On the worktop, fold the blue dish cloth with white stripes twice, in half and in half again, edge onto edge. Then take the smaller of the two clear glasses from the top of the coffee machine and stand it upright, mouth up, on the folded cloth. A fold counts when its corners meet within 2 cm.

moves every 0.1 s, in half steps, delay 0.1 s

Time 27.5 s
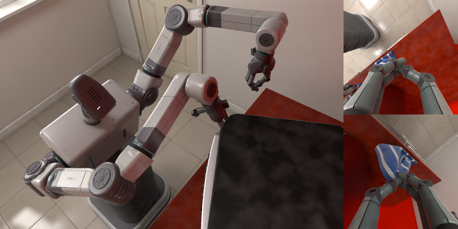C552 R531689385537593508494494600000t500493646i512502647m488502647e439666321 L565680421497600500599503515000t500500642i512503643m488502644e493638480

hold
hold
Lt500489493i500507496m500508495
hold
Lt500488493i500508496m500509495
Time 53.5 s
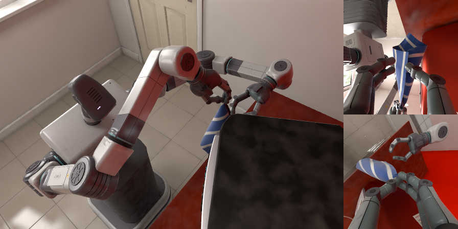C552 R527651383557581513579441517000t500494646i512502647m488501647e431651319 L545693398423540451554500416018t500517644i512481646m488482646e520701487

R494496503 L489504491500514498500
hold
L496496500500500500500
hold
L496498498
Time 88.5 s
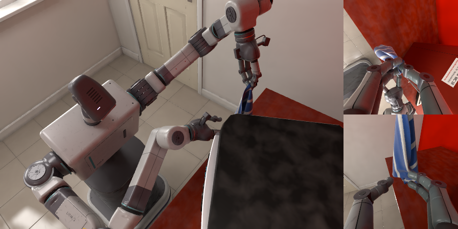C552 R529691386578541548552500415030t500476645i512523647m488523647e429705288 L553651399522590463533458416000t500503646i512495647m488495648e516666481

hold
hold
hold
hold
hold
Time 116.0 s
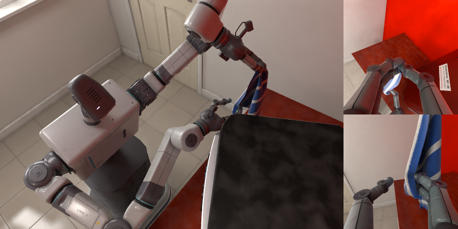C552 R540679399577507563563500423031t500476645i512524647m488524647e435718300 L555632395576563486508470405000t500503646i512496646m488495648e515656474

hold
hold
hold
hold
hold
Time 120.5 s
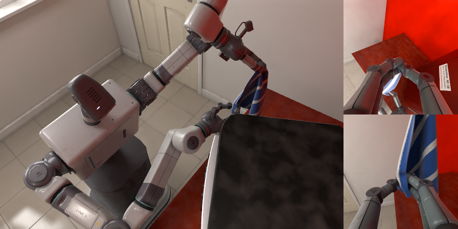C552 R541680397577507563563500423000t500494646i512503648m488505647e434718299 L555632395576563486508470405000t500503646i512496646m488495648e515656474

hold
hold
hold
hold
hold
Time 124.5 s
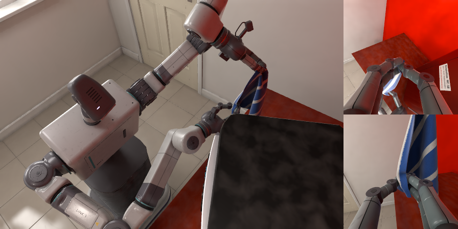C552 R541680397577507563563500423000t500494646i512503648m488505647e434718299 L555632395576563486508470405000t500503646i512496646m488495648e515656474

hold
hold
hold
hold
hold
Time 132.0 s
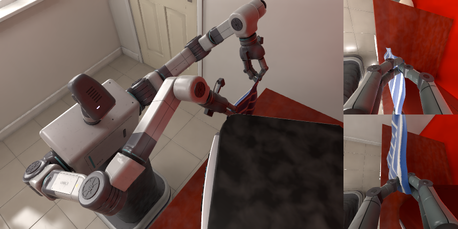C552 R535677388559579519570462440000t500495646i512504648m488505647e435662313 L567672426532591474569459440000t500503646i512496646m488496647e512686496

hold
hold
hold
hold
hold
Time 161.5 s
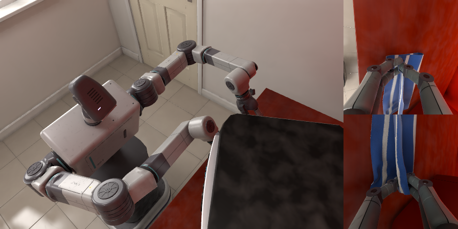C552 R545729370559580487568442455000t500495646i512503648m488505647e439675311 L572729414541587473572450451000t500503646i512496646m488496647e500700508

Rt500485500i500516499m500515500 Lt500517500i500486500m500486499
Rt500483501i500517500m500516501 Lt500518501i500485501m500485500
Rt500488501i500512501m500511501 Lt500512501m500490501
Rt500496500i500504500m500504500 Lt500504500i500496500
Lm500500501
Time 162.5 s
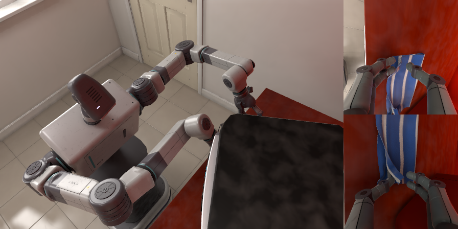C552 R540728372559579487568442455025t500478646i512520646m488520647e438672310 L569728417542587473572450451022t500520645i512481646m488481647e498701510

R463482513 L480472524
R463476513 L484458518
R459462516 L487440513
R461454516 L491436509
R465450513e490474501 L492442505
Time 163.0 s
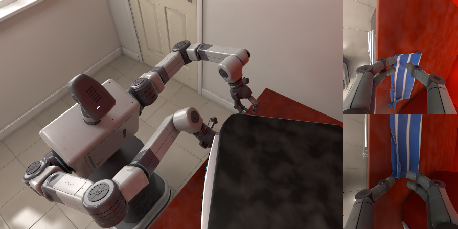C552 R531722376559579487568442455025t500478646i512520646m488520647e436669308 L565718422542587473572450451022t500520645i512481646m488481647e494703512

R473458509 L496458502
R484476505 L496476502
hold
R498496500 L498496500
hold
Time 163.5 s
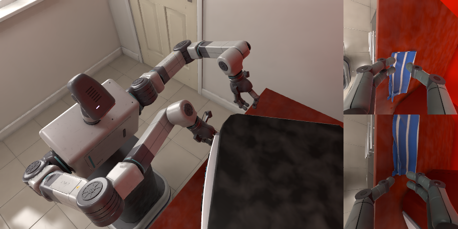C552 R526716378559580487568442455025t500478646i512520646m488520647e434665308 L565711423541587473572451451022t500520645i512481646m488481647e496702511

hold
R506500497507504511500t500498500i500502500m500502500 L500498496504512500500t500502500i500498500m500498500
R518504496516506523500t500493500i500508500m500507500 L505500491510526499500t500506500i500494500m500494500
R528510495523510532500t500487500i500513500m500513500 L509502487516540499500m500494500
R532512493528512540500t500485500i500515500m500515500 L510502483518552500500
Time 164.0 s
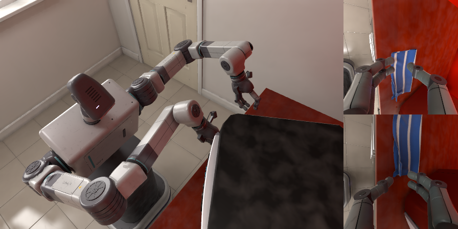C552 R529717378550586492572454449034t500474646i512525646m488524647e435667309 L566712422538588472565453440029t500524645i512477646m488478647e498701510

R530514493528512544500i500511500 L512502481520556500500
R526516494528510540500 L512502481520556498500
R518520494523508532500m500503500 L510502479520556498500
R512524495516506521500 L510502479520556500500
R506528497507502509500e512518523 L510502479522558500500
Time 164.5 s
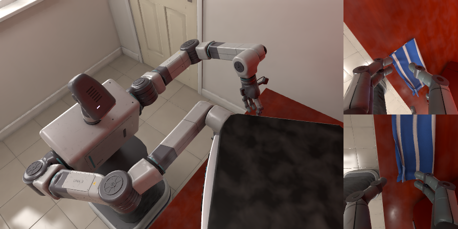C552 R536722376517598511576494435059t500461646i512537646m488537647e443677319 L569714417524593473525467409034t500526645i512475646m488475647e505697504

R500534498 L510502481522558498500
R494532501 L510502481520556498500
R490528503 L510502479520556498500e535478461
R485516509 L510502481520556500500e532476459
R479504516 L510500481520556498500e532478457
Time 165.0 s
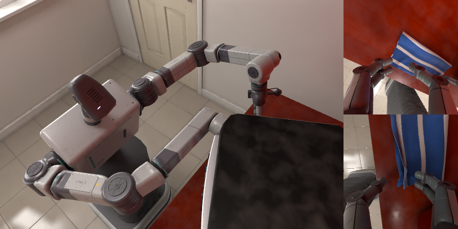C552 R536731377515598512576497435060t500461646i512538646m488538647e444681319 L573715411512598482474486404034t500526645i512475646m488475647e514692495

R477502516 L508502481520554498500e530484457
R479500514 L506502481518550498500e527484461
R479496514 L505500486514536499500
R477496516 L501498492510524499500
R481502512
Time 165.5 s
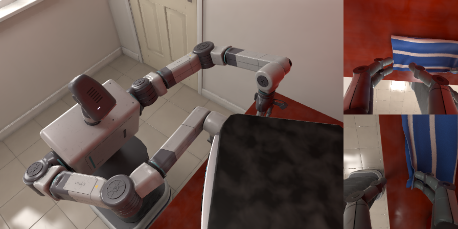C552 R531732381515598512576496435060t500461646i512538646m488538647e443680317 L575716407507600494437500422034t500526645i512475646m488475647e520688486

R489508507
R494506503
hold
hold
hold
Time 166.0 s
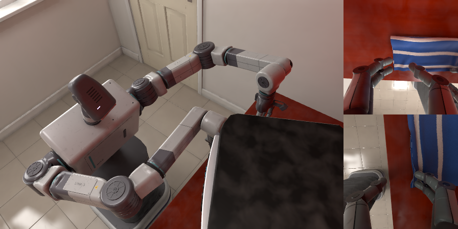C552 R529733382515598512576496435060t500461646i512538646m488538647e443681316 L575717407507600495435500424034t500526645i512475646m488475647e520687485

R492492503
R488488505
R485492507
R485498507
R486504505
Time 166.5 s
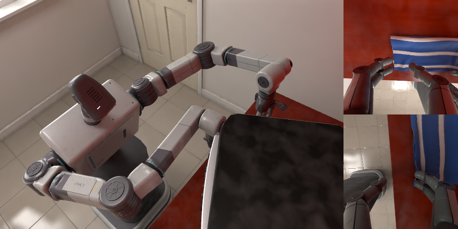C552 R527732384515598512576496435060t500461646i512538646m488538647e443680316 L575717407507600495435500424034t500526645i512475646m488475647e520687485

R490506503
R494506501
R496498498
R494480499
R492462499
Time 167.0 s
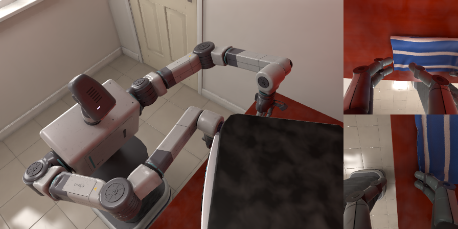C552 R526733384515598512576496435060t500461646i512538646m488538647e442681315 L575717407507600495435500424034t500526645i512475646m488475647e520687485

R488450495498500496500e494474501
R485444489493500493500
R483440488491500491500
R485444489491500489500 L496496498
R489462495
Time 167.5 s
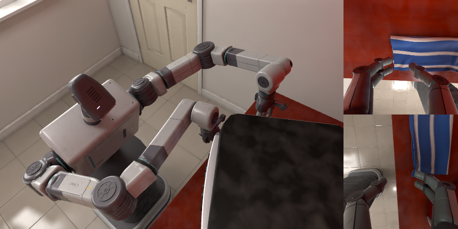C552 R524720382521598508575489435060t500461646i512538646m488538647e440674313 L575717407507600495435500424034t500526645i512475646m488475647e520687485

R494486499498500498500
hold
hold
L500518498504500502500
R496496500 L504538496507498505500
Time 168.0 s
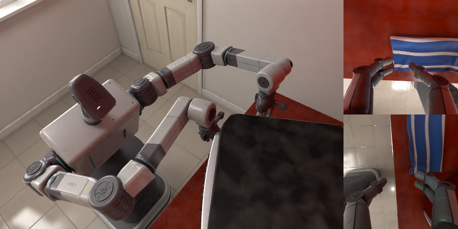C552 R523718382522597506575487435060t500461646i512538646m488538647e439671313 L575717407507600495435501424034t500526645i512475646m488475647e520687484

L507552493509496507500
L509552491509496507500
L503544494
L500530498502498502500
L496524502
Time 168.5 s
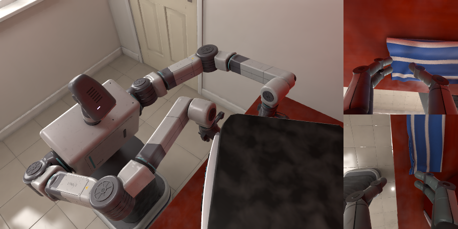C552 R523718381522597506575487435060t500461646i512538646m488538647e439671313 L577730406502600501437502423034t500526645i512475646m488475647e523689481

L496520500
L496514500
hold
hold
Lt500498500i500502500m500503500
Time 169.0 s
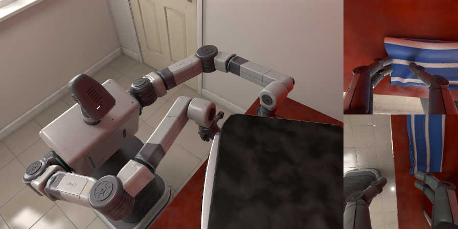C552 R523717382522597506575487435060t500461646i512538646m488538647e439671313 L577734406501600501437502422033t500526645i512475646m488475647e523690481

Lt500496500i500504500m500505500
Lt500496500m500505500
Lt500496500i500504500m500505500
Lt500496500i500504500m500505500
Lt500496500i500504500m500505500
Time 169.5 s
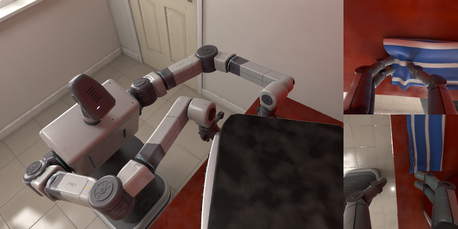C552 R523717382522597506575487435060t500461646i512538646m488538647e439671313 L577734406501600501437502422024t500521645i512479646m488481646e523690481

Lt500496500i500504500m500505500
Lt500496500i500504500m500505500
Lt500496500m500505500
Lt500496500i500504500m500504500
Lt500496500m500504500
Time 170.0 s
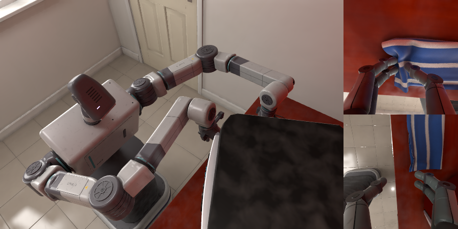C552 R523717382522597506575487435060t500461646i512538646m488538647e439671313 L577734406501600501437502422012t500515645i512485646m488488646e523690481

Lt500496500i500503500m500504500
Lt500496501i500503501m500504501
Lt500496501i500503501m500504501
Lt500495500i500504500m500505500
Lt500494499i500505500m500506499
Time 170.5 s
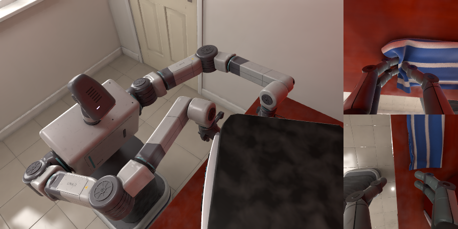C552 R523717382522597506575487435060t500461646i512538646m488538647e439671313 L577734406501600501437502422002t500510646i512489647m488492647e523690481

Lt500493499i500505500m500507499
Lt500498499i500505500m500502499
Li500507499
Li500507499
Lt500498499i500507499
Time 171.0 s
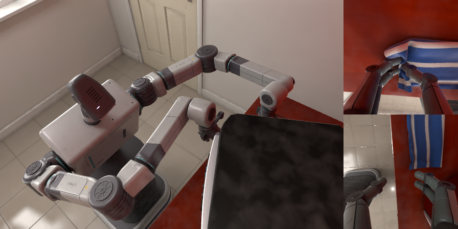C552 R523717382522597506575487435060t500461646i512538646m488538647e439671313 L577734406501600501437502422000t500510646i512493647m488493647e523690481

Lt500491496i500506497m500507497
Lt500481490i500513493m500515493
Lt500472484i500520489m500521489
Lt500472484i500521489m500521489
hold
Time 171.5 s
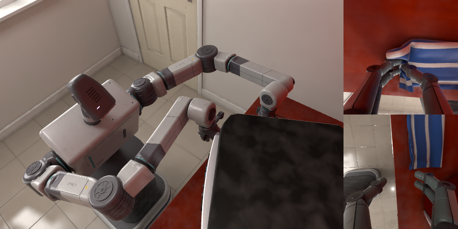C552 R523717382522597506575487435060t500461646i512538646m488538647e439671313 L577734406501600501437502422000t500509646i512495647m488495647e523690481

hold
hold
hold
R480478482496488498500t500497500i500504500m500503500 L494486497500500496500
R460456461494474499500t500495500i500505500m500505500 L491472495499500492500
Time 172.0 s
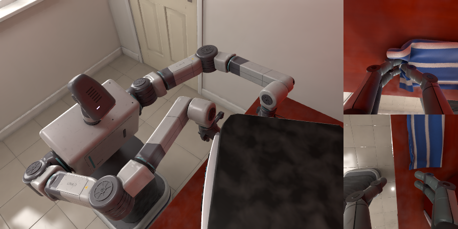C552 R523717381522597506576486436060t500461646i512538646m488538647e439671313 L577734406502600501437502422000t500508646i512495647m488495646e523690481

R443434443492462497500e460476439 L489452493497500488500
R432424434490454497500e454472438 L489444493495500486500
R427418428486450495500 L489440493495502486500e496486504
R429418424481450494500i500501500 L489444495497500486500
R429414422481452494500 L491442495497500486500
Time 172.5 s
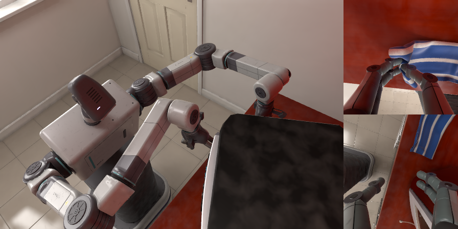C552 R507700365525597505593478471069t500456646i512542646m488542647e428665297 L576722404513599498437506422000t500508646i512495647m488495646e521688483

R429416424481454494500 L493442493495500486500
R427416428479454494500 L493440493495500486500
R424418435477454494500 L493442495495500486500
R418412441475454494500e433468468 L496448498497500484500
R413406446475454494500e415448476 L496450502497500484500
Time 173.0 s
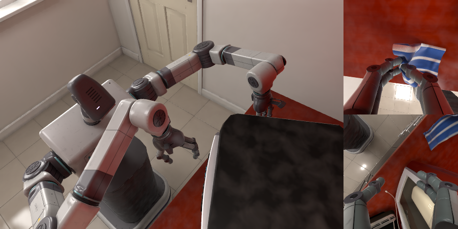C552 R489678346531595499594470517069t500456646i512543646m488543647e412660283 L575707402525597494439511422000t500508646i512495647m488495647e520686484

R411408450477456494500e404442483 L497450508497500486500i500520489
R409412450477458494500e396448485 L499446512497500484500
R408418456476458496500e409462490 L501448510497500484500
R402420463476458498500e427480491 L505448506497500484500
R401422469476460498500e443492489 L505450506497500486500e496488500
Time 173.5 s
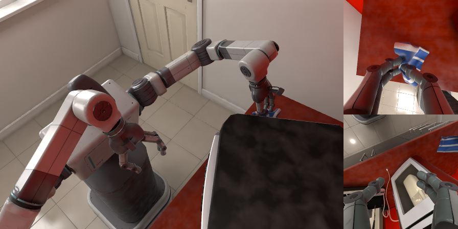C552 R465655334538592492577473558069t500456646i512543646m488543647e386647278 L576695404538592491440517421000t500508646i512495647m488495647e519684486

R399422469476462498500e449496491 L505452508497500486500
R397426475474462498500e449494495 L503450510497500484500
R396430479474464498500e436488502 L503452510497500484500
R398430483476466500500e423478513 L503452510497500486500
R400430483478468500500e406474523 L501454510497500486500
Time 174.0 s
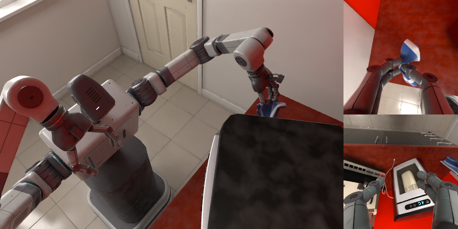C552 R439636327544588485552488585069t500456646i512543646m488543647e369645277 L578682406550586488443522421000t500508646i512495647m488495647e518682487

R418444483482474500500e414478524 L499462508497500488500
R442460485486482501500e438488520 L499472506497500492500
R471478491492490501500e469494511 L500484502
hold
hold
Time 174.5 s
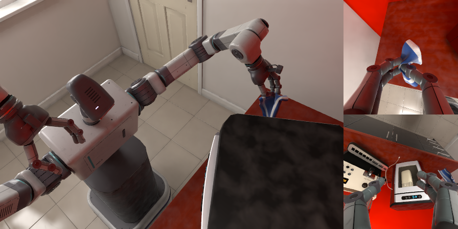C552 R424625323547586482535500594069t500456646i512543646m488543647e350640282 L579675408556582486444524420000t500508646i512495647m488495647e517681488

hold
hold
hold
R494498501 L494494501
R494498501
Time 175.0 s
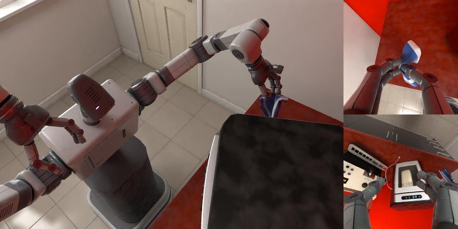C552 R424625323547586482536500593069t500456646i512543646m488543647e350640282 L579675408556582486444524420000t500508646i512495647m488495647e517681488

hold
L496496500
hold
hold
hold
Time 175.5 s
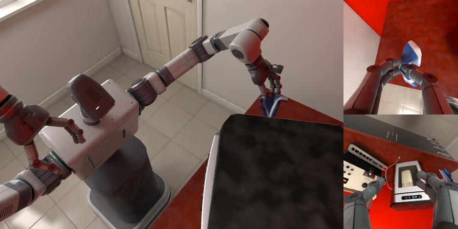C552 R424625323547587482536500593069t500456646i512543646m488543647e350640282 L578675408556582486444524420000t500508646i512495647m488495647e517681488

hold
hold
hold
hold
hold
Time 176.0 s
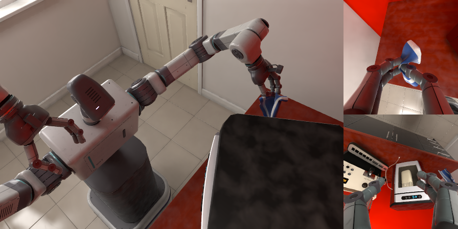C552 R424625323547587482536500593069t500456646i512543646m488543647e350640282 L578675408556582486444524420000t500508646i512495647m488495647e517681488

hold
hold
hold
hold
hold
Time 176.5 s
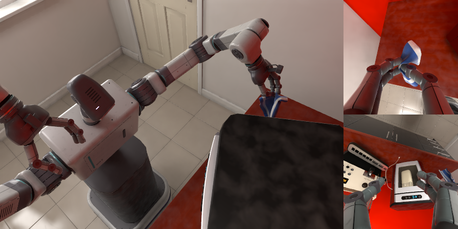C552 R424625323547587482536500593069t500456646i512543646m488543647e350640282 L578675408556582486444524420000t500508646i512495647m488495647e517681488

hold
hold
hold
hold
hold
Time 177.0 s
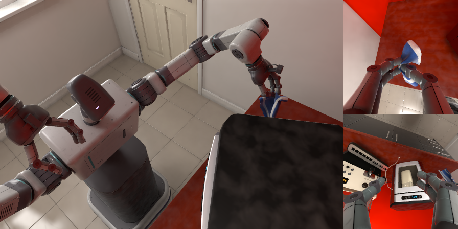C552 R424625323547587482536500593069t500456646i512543646m488543647e350640282 L578675408556582486444524420000t500508646i512495647m488495647e517681488

hold
hold
hold
hold
hold
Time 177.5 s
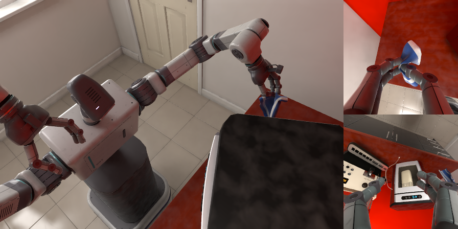C552 R424625323547587482536500593069t500456646i512543646m488543647e350640282 L578675408556582486444524420000t500508646i512495647m488495647e517681488

hold
hold
L496498498
L487514487503500506500
L478530476503500512500
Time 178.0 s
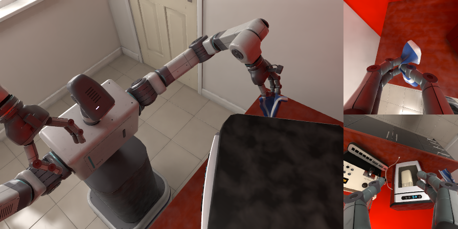C552 R424625324547587482536500593069t500456646i512543646m488543647e350640282 L578676408555582486444524420000t500508646i512495647m488495647e517681488

L475538468503500516500
L477538468503500516500
L477536472503500516500
L476532476503500514500
L476534474503500516500
